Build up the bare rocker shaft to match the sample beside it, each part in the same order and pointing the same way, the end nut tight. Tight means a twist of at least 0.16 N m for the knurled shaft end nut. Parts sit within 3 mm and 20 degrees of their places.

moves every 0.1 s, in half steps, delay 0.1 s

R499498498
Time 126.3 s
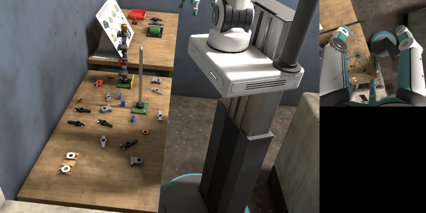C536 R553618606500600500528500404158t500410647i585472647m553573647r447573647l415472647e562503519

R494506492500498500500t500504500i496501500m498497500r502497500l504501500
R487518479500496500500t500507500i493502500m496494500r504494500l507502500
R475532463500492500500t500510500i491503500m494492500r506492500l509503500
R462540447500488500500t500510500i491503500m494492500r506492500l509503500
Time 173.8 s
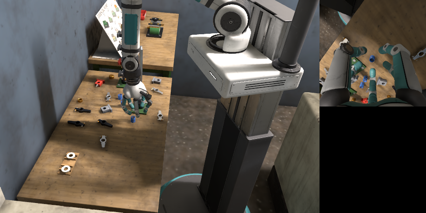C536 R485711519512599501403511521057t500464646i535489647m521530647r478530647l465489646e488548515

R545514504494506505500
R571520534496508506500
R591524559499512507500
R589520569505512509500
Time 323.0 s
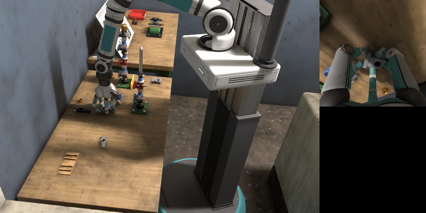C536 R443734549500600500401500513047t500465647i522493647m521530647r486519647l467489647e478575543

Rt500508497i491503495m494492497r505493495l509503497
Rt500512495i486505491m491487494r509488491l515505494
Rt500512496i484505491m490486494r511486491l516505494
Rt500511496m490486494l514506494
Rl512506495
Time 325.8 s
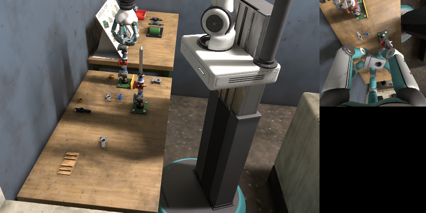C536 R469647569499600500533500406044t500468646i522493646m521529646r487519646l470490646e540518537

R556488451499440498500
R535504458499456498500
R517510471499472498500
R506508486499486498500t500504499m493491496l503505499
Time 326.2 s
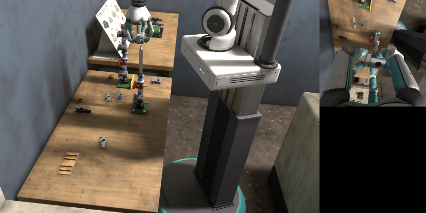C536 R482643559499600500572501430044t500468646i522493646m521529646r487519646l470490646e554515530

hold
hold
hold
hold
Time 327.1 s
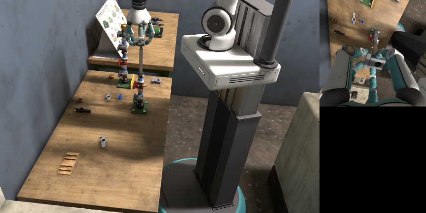C536 R482644557500600500576500435044t500468646i522493646m521529646r487519646l469490646e554515530

R501506502500502500500t500503498i494504497m493492496r506494496l503505498
R501514502t500503499r506495497l502504499
R502520499500502500500i495503498m494493497
R502520499
R500518500i494503497r506495497l501504499
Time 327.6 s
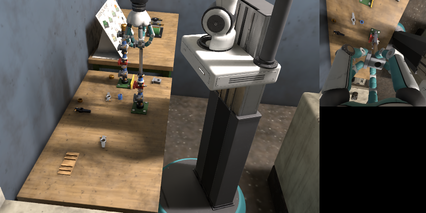C536 R482647557500600500575500434045t500468646i522493646m521529646r486519647l469490646e552515531

R501520502t500503499r505496497
R500532500m495493497
R502542499502500499500
R500542500508500489500
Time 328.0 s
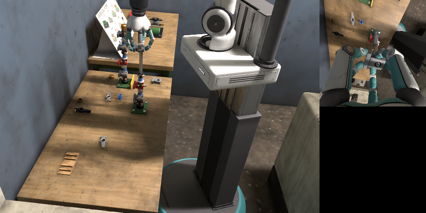C536 R482652557500600500575500434045t500468646i522493646m521529646r486520647l469490646e547516533

R499538498516500478500
R498538496520500474500
R498538496522500473500t500502499i495503497l502503499
R500540496522500473500
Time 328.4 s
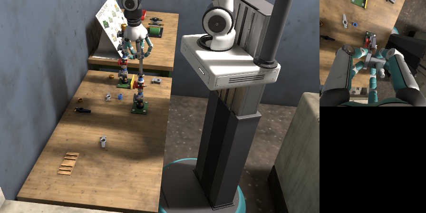C536 R482661557513599510575497433045t500467646i522493646m521529646r487519646l469490646e534519535

R500540496522500473500
R499542498523500475500
R499542498521500476500
R500538500512500485500
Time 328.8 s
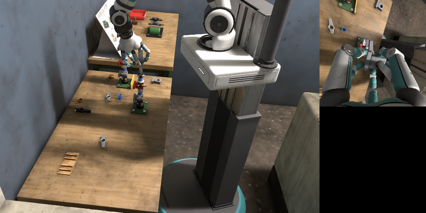C536 R481670557532591526573493432045t500467646i523492647m522528646r487519645l469490646e516527534

R500534500i493505497m493495498r504498499l504500499
R498524501
R498518501i494503497m495496498r503498499
Rt500501500i498500499m499498499r501499499l499500500
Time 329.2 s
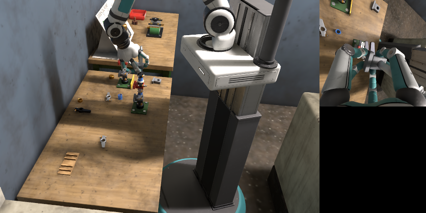C536 R482677557539587530573491432045t500468646i525493647m521530646r486518646l472492645e507533533

R500500500t500499500i500499500m501499500r500500499l497501501
Ri500499500r500501500
R501498502t500498500i500499500m501499499r500501500l497500500
Rt500498500i501499500m501500499r500501500
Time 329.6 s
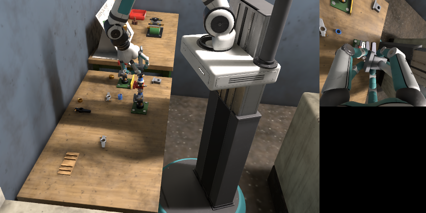C536 R481678557538587530573492432047t500467646i526492647m523531647r486519645l470493645e506534533

Rt500496500i503499499m502502499r498503500l496499500
Rt500493500i508497499m504505499r495508500l493497500
Rt500492501i512496500m505508500r491512501l492496501
Rt500495501i511496500m503505501r492511501l494496501
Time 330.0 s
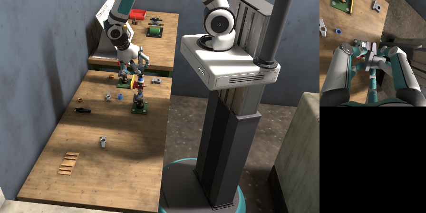C536 R481678557538587530573492432055t500462646i529491647m525533646r484522646l466491645e506534533

Rt500499500m500502501l495497501
Rm499499500r497504500l498498501
R504500500m498498500
Rm498497500l501500500
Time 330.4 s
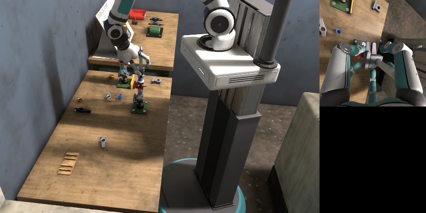C536 R481678557538587530573492432070t500458646i539487647m527538647r476533647l459487647e506534533

R503498501t500499500m498497500
hold
hold
R499490498
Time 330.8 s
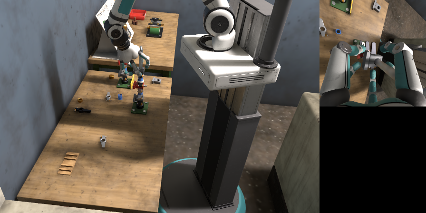C536 R482678557538587530573492432068t500458646i540487647m525535646r475534646l460487647e506534533

R495480494
R488468490
R482462482
R474464462496498502500
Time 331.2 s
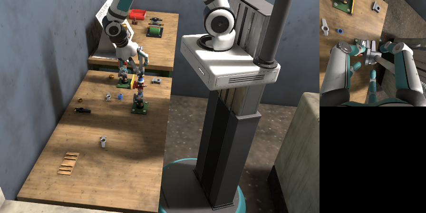C536 R479673555538587531573492432068t500458646i540487647m525534646r475534646l460487647e508532532

R464476442491494505500t500501500i498501500m499499500r501499500l502501500
R457502423485488510500t500504500i495502500m497496500r503496500l505502500
R456528413479484515500
R457546412476482519500t500504500i497501500m498496500r502497500
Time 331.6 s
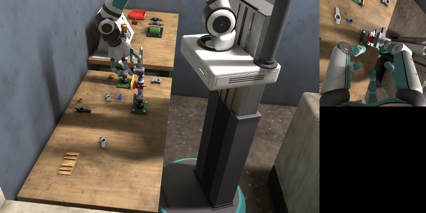C536 R471671541532591526578491438063t500460646i537488647m523532646r477532646l463488647e510530527

R459558415474480520500t500503500i494502499m497496499r503496499l506502499
R464568420474480520500t500511496i484505494m491487494r509487494l516505494
R467574422475480522500t500499500i499500500m499500500r500499500l501500500
R469578426478480523500t500498502i505498502m502503502r497503502l495498502
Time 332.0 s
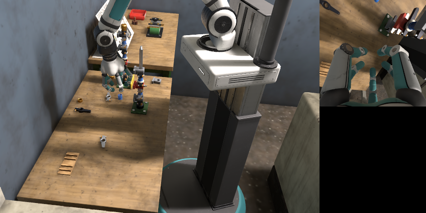C536 R461684522516598512587492452044t500468644i527492644m517524644r483524644l473492644e505535521

R471582430480480523500t500495502
R470584432484480517500t500499501
R468584438489480510500
R469580444494482505500i501500500m501501500r500501500l499500500
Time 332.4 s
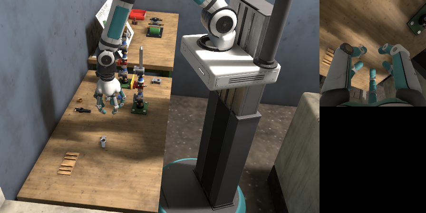C536 R454702505502600502594499466056t500463647i534489647m521529647r478529647l466489647e495545514

R475570450497484504500
R483552462499486503500
R489534474499490503500
R494518488
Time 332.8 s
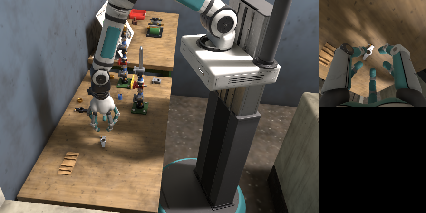C536 R448716495500600501597500477057t500463647i535489647m522530647r479530647l465489647e487559507

R497508495498498501500
hold
hold
hold
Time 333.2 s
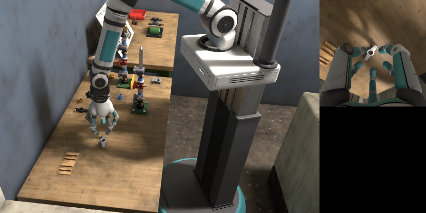C536 R448718494500600500598500479057t500463647i535489647m522530647r479530647l465489647e486561505

hold
hold
hold
R499498503
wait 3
R503520501
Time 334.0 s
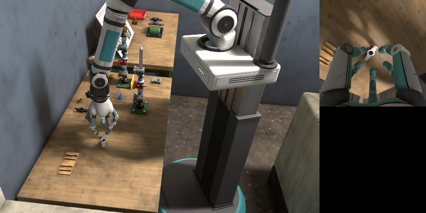C536 R447718494500600500598500479057t500463647i535489647m522530647r479530647l465489647e486561505

R503540501
R501550502
R500548500
R501542502
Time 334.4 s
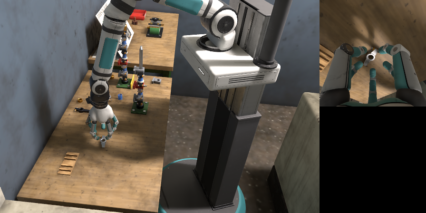C536 R447727494500600500598500479057t500463647i535489647m522530647r479530647l465489647e483568505

R501532502
R502522504
R504512503
R501504502
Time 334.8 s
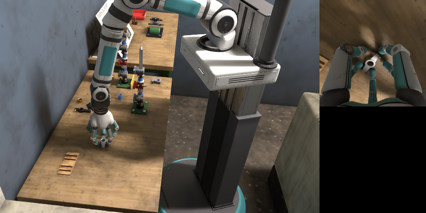C536 R447734494500600500598500479057t500463647i535489647m522530647r479530647l465489647e480575504

hold
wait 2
Rt500504500i496501500m498497500r502497500l504501500
Rt500506500i494502500m497496500r503496500l505502500
Rm497496500r503496500l505502500
